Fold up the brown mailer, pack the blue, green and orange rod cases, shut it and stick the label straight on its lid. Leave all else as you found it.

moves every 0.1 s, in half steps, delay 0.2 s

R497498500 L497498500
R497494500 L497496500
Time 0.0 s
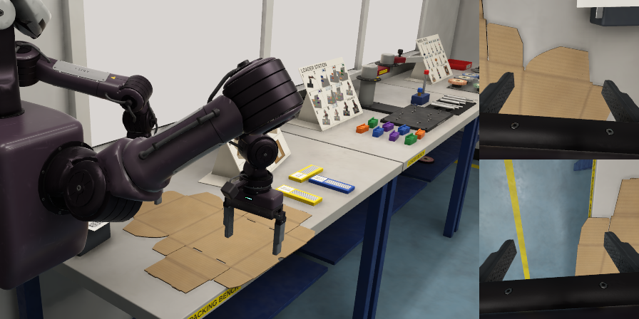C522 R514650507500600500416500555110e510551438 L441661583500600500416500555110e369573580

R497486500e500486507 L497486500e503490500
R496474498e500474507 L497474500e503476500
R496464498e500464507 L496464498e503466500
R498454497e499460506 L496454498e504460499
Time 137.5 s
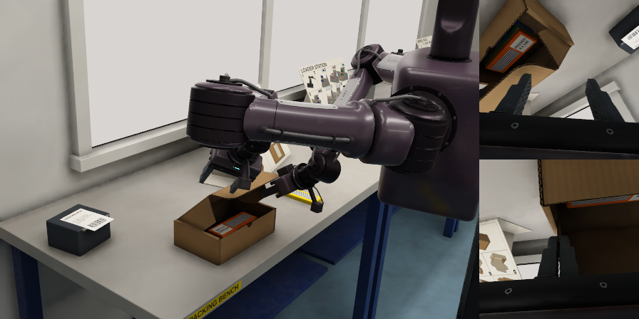C522 R524660595436558550437498422002e596573626 L494633549462577552408461492067e497559445

L528492534495530521500
L528492534494530519500
L528492534494530519500
L529492533495530521500
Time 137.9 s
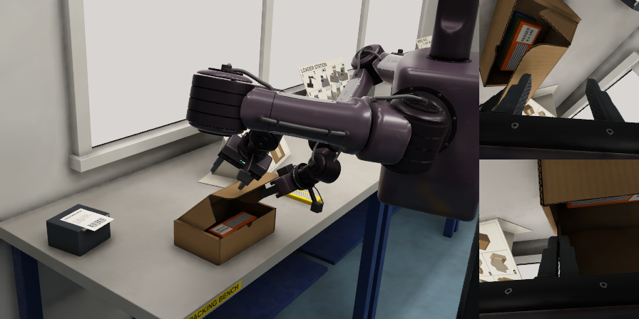C522 R524660595436558550437498422002e597573626 L500632557463573558417447514067e497556452

L529492533497528522500
L528494534497528522500e504486536
L528502534495526521500e504492536
R503504500496500498516 L525514531496520518500e503504535
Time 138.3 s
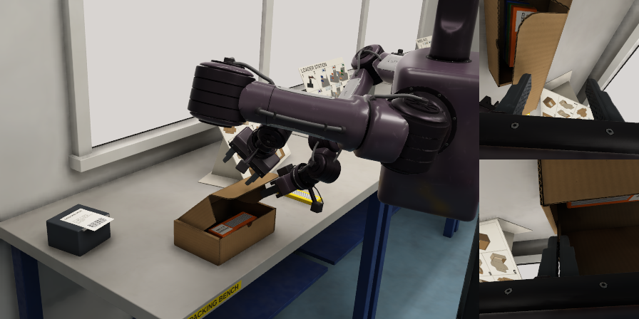C522 R524660595436558550437498422002e597573626 L506630565465570563432435534067e497554459

L516524518499512508500e500512524
R503504498 L506524505
R513496491491500491500 L500516497500500500500
R524482485485498486500e577552513 L500510497
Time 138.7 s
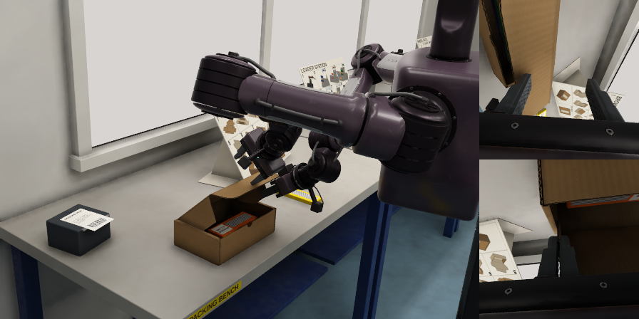C522 R524660595436558550437498422002e596572625 L510634571467567566444430544067e498555465

R532478506483500480500e578546512
R537488530481500474500e568516508
R539494546479500471500
R535494554479502471540
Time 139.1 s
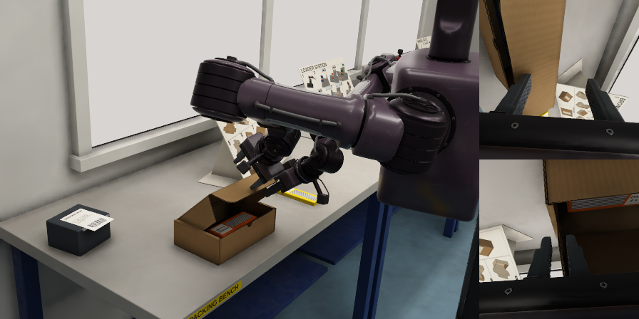C522 R529658596444571543437498422018e613580628 L510635571466568566444430544067e498556465

R518494566480502473540
R495496581482500476540
R466502582485498479540
R438510568485498479540
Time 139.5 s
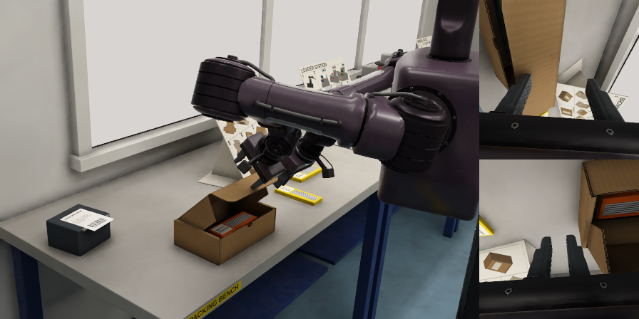C522 R535657610461587531437499423030e622575629 L510635571466568566444430544067e498556465

R419512552485498479540e404498494
R411514538486498481540
R409516514486498481540 L501504494
R411518480486500481500 L505512494
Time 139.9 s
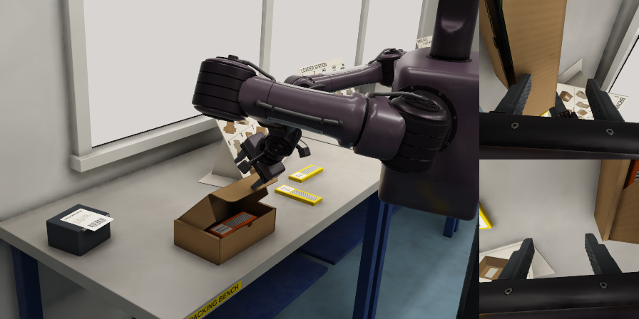C522 R520659625475595519438500422077e604575627 L510636571467568565444430544067e498556465

R419518450487500482500 L507520492
R428518429488498484500 L509522491
R434516420493498488500 L509520491
R435516418498500494500 L507520492
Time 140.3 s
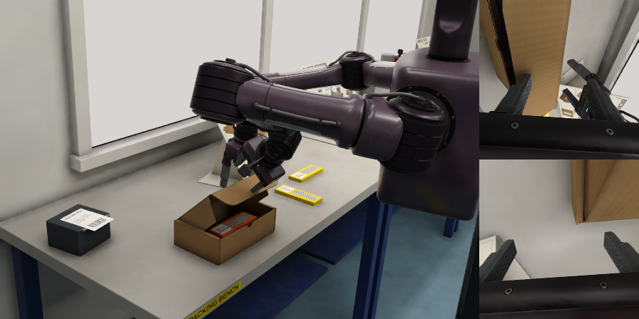C522 R499665617491599506439499421110e577578615 L511640570467568566444430544067e497558465

R458526436 L506514495
R494540465e480516473 L503506498
R511534487
R513514498
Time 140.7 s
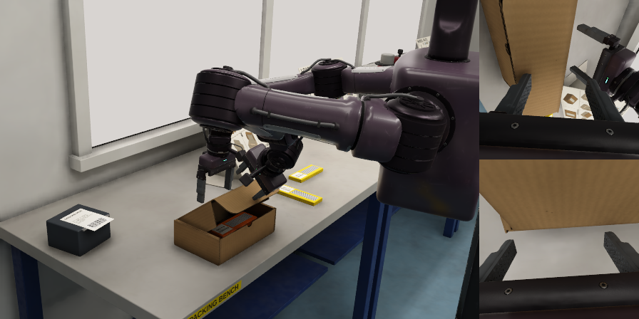C522 R489671603494600505439500421110e565581603 L512643569467568566444430544067e497560466

hold
hold
R506502498 L499500498
L496516501
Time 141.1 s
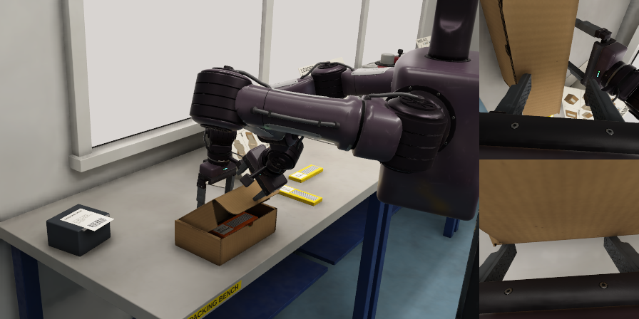C522 R490673603493600505438500421110e565582604 L512643569467568565444430544067e497560466

L492534506e503512510
L489538508
L487532509501500502481
L492530506
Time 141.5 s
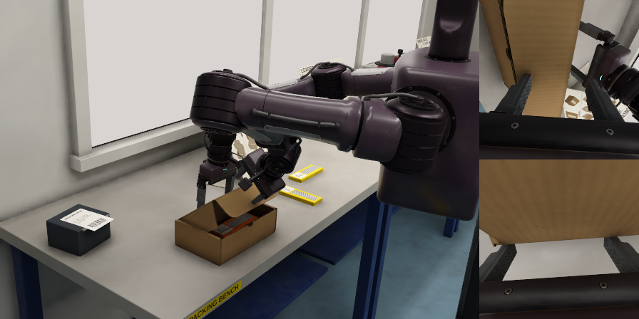C522 R490673603493600505438500421110e565582604 L511648570467568566444430544067e497562468

L495530504
L492524506
L489514508
L492506506
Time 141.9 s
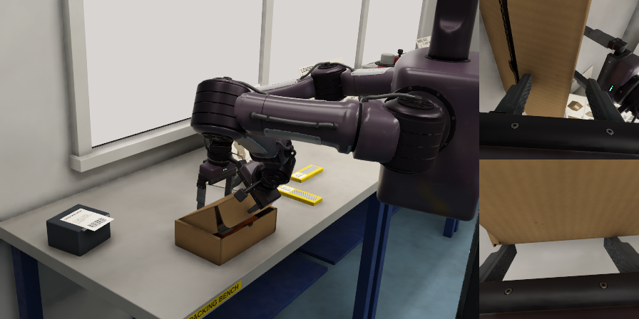C522 R490673603493600505438500421110e565582604 L509655572467568566444430544049e497566469

hold
L497500500
hold
hold
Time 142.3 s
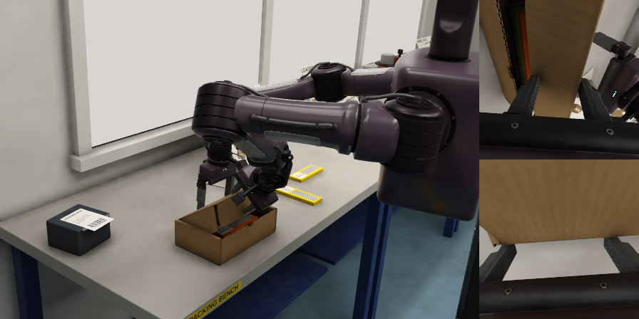C522 R490673603493600505438500421110e565582604 L508656573467567566444430544049e497567470

hold
L502514499
L505526496500502500500
L506526495500502500497e501510509
L508520494500500500496e501504512
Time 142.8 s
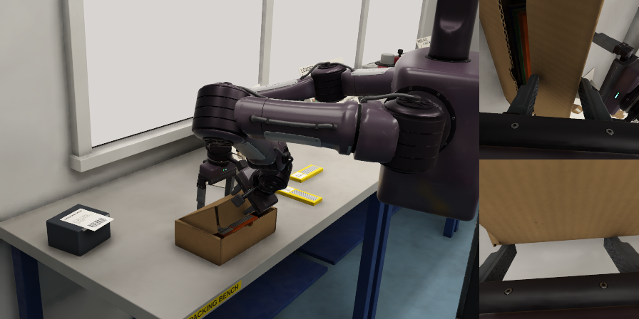C522 R490673603493600505438500421110e565582604 L508658573467567566444430544049e498568470

L508514494498500501509e500508507
L510510490497500500513e497508500
L520508483496500495500e499506496
L530510476494500492500e496504495
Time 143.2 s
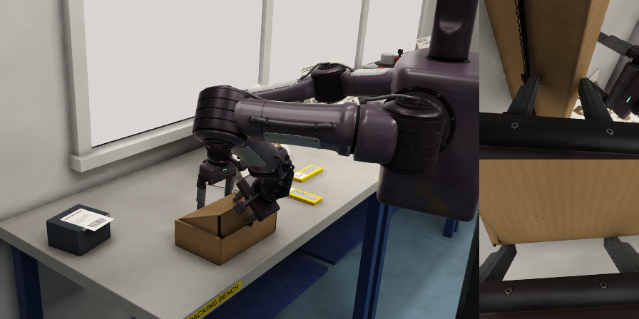C522 R490673603494600505439500421110e565582604 L510662571467568565444430545046e498569471

L527522480491500487500e498508501
R503496498 L518532487488500484500
L511536492488502484500
L508530494488502487500
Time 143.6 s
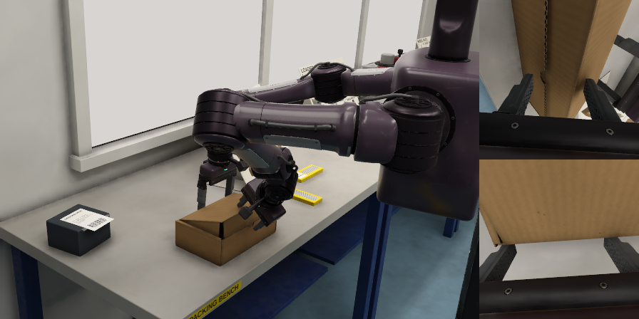C522 R490673603494600505439500421110e565582604 L514666568473574561438438548063e498571471

L505524496490500490500
L505520496494500492500
L503512498
hold
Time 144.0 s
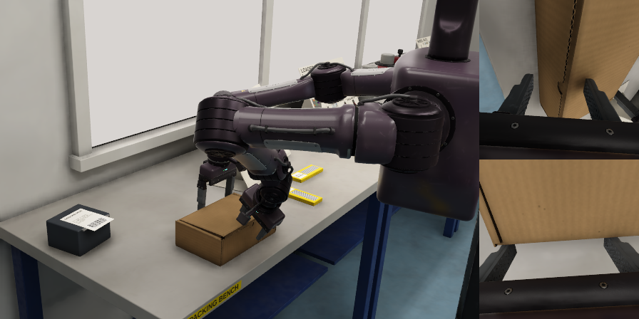C522 R490673603494600505439500421110e565582604 L515673567480581556434447553063e498574472

hold
R499464498500492503460 L503460488501498502467
R496432498496478505460 L500424476502496506500e494458472
R499436491495458511460 L465432466505492514500e490456463
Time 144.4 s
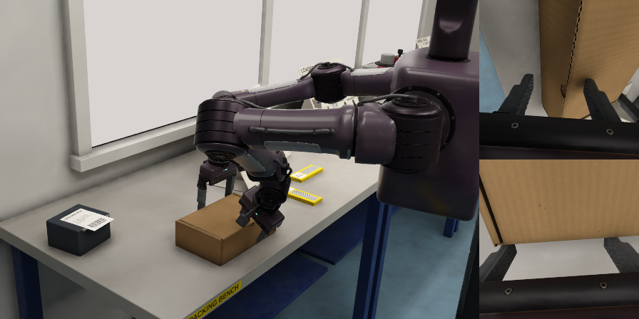C522 R490670603493600505441500419110e566580605 L516670566480580556434447553062e498572470

R504458485495442516500 L429460458508488521500e491470454
R504466482497434520500 L410480454508486524500e495482452
R503468480498434521460 L404488456508486524500e496494451
R503470478499434523460 L404490456510486525500e496518436
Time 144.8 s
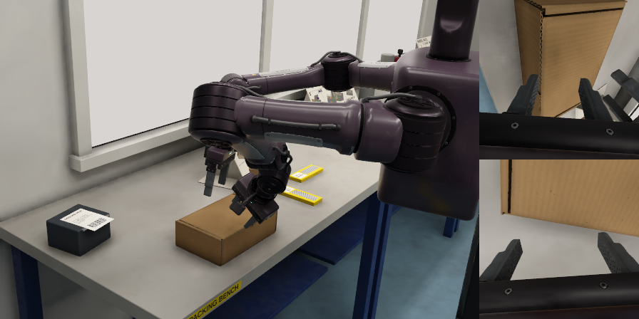C522 R490659601481598497479493403080e574575614 L502660558464574557438436545035e496565461

R507470475503436525460 L405490455510486525500e499538424
R508470474506436528460 L406492452509484526500e503546426
R508470474507436530460 L405492455509484526500e508542442
R510472476510438530464 L403498469509486526500e508540467
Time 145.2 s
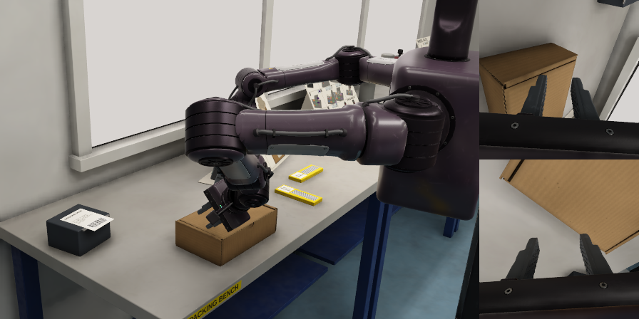C522 R491653596467593486530496405036e585572621 L480658548445561557447422533029e496571445

R508470477511440532500 L399504484509486526500e505538496
R508470477513442535500 L402512505510486525500e501542529
R508474477515446534500 L407518521510486525500e502552550
R505482486510466520500 L410520529509486526500e505552568
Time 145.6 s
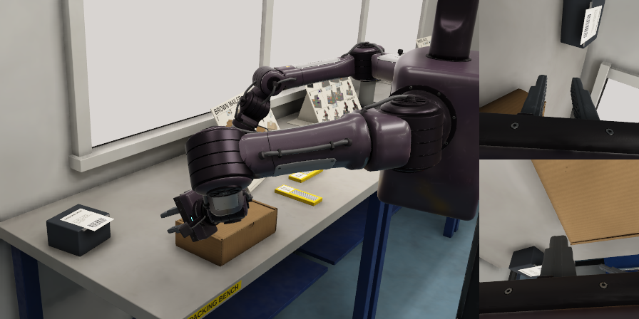C522 R492646590454585475568516429000e596571625 L458659544429546553460411522029e497580443

L411522530509486526500e511550579
L412522532510486525500e518556589
L420520529509488523500e525558586
R503498498 L454510519505494514500
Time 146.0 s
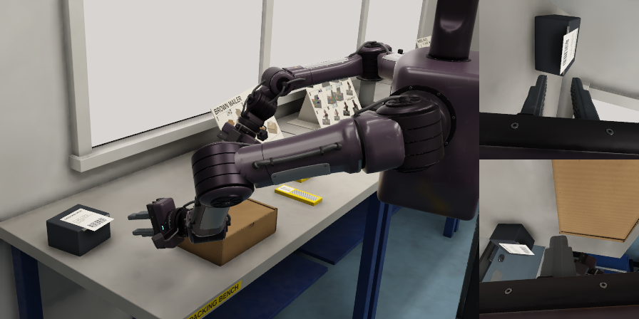C522 R492644589451582472576525441000e598571626 L437664551416527547476404512029e500591458

L490500507
hold
L504496499
hold
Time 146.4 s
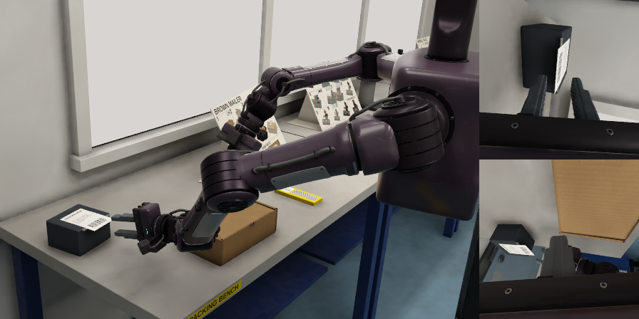C522 R493644589451582471576525441000e599571626 L430666553413521545481402510029e502595465

hold
L501500502
R500502500 L501500504
L501498504
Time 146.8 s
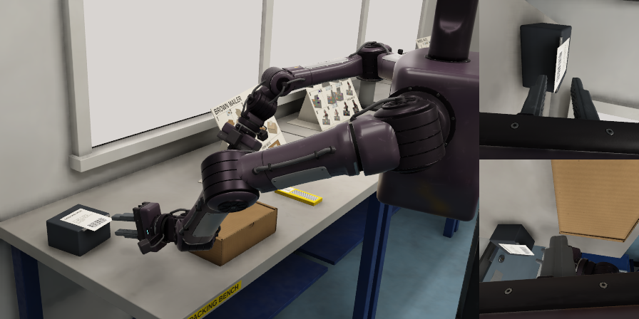C522 R493644589451582472576525441000e599571626 L430666553413521545481402510029e502595465

hold
hold
L479502508
L458508521
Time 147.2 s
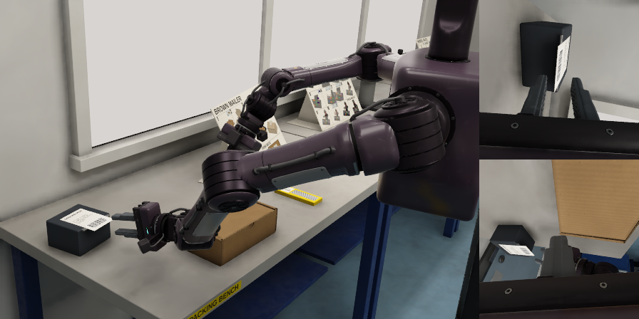C522 R492645589451582472576525441000e599571626 L430666554413521545481402510029e502596466

L463508520
L477504512500498500470
L482502506
L486502505
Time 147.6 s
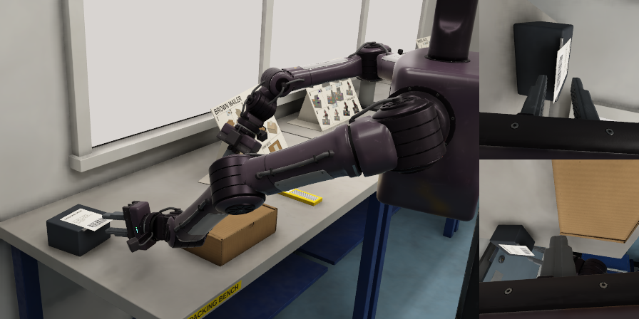C522 R492645589451582472576525441000e598571626 L421668559413521544481402510029e506600473

L493498500
hold
L502498496
hold
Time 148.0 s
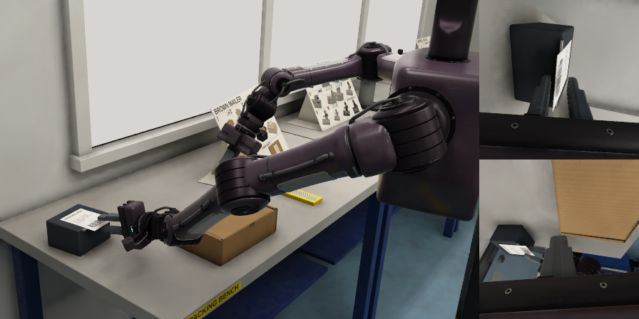C522 R492645589451582472576525441000e599571626 L420668560413521544481402510005e507602475

hold
hold
R500518497 L506488495
R500534497 L511472492
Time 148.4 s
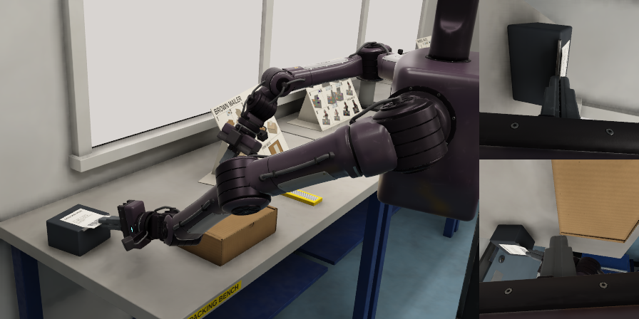C522 R493645589451582472576525441000e598571626 L420668560413520544482402509000e507602475

R502522496 L521454485
L529444482e472454461
L531440482e476452463
R503498498 L537444486500502500500
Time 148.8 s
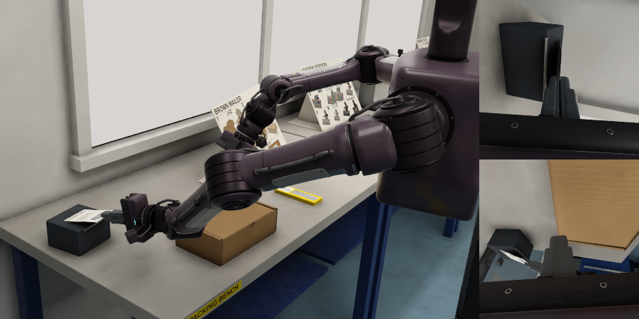C522 R492650589451582471576525441000e598573626 L424660557413521544481402510000e501594467

L558466502500504500500
L580488518500506500500
L592498524500506500500
L593498526500506500500
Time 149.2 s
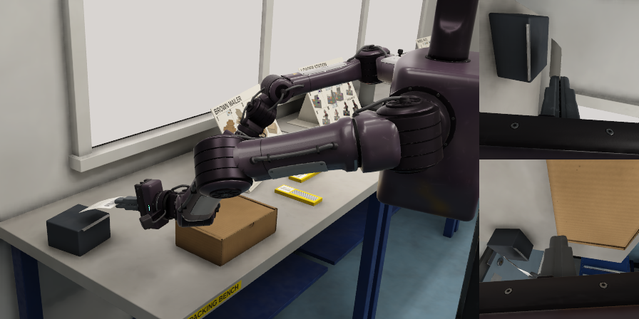C522 R492650589451582472576525441000e598573626 L436652558414522547481402511000e499587461

L593498526500506500500e503496525
L594498523500506500500e504494529
L594498523500506500500e505498534
L592500524499506498500e506500535
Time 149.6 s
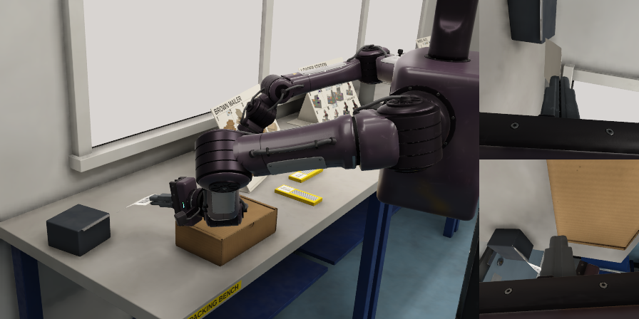C522 R492649589451582472576525441000e598573626 L457652564417522550481403512000e499585465

L592498524499506498500
L592498524500506500500
L592500524500506500500
L593500522500506500500
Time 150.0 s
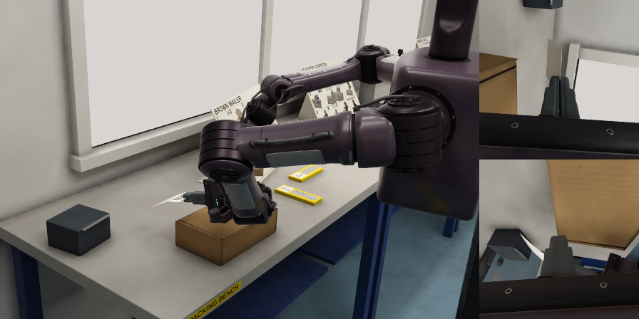C522 R492650589451582472576525441000e598573626 L480652570420524555481403514000e501584474

L593498522500506500500
L592498524502506499500
L594498523500506497500
L587498521499506498500
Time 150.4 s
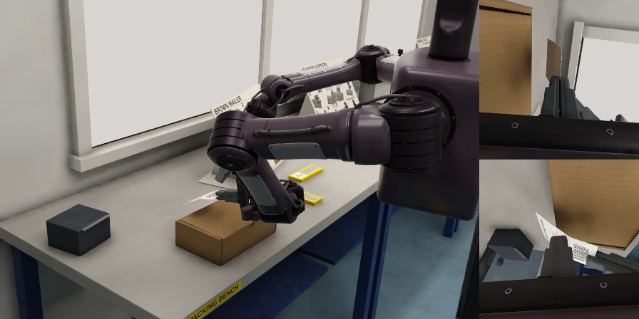C522 R493650589451582471576525441000e598573626 L501652576423524558481403514000e505584486

L553498511
hold
hold
hold
